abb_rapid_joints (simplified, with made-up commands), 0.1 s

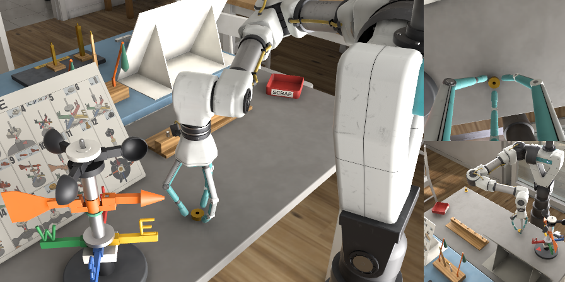R joints 82 31 -104 135 68 -84 -111, 374 -14 761, 0 0 -100, -79 -61 0, 40, tips 0 -26 200, 23 13 200, -23 13 200. Torso joints 299. Base. Camera -71 625 1462, 45 -70 -55, -84 -54 0
MoveAbsJ [81.8,31.4,-103.8,135.2,67.6,-83.9,-111.2], v10, fine, tool0;
g_MoveTo 40.2;
Set_thumb [0.0,-26.4,199.7];
Set_index [23.0,13.5,199.8];
Set_middle [-22.9,13.1,199.8];
Set_torso [299.1];
Set_base [0.0,0.0,0.0];

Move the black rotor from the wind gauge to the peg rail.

MoveAbsJ [87.2,31.5,-98.0,138.0,76.9,-87.0,-110.2], v300, fine, tool0;
g_MoveTo 46.0;
Set_thumb [0.0,-29.0,199.7];
Set_index [25.2,14.5,199.8];
Set_middle [-25.0,14.3,199.8];
Set_base [0.0,-0.1,0.0];
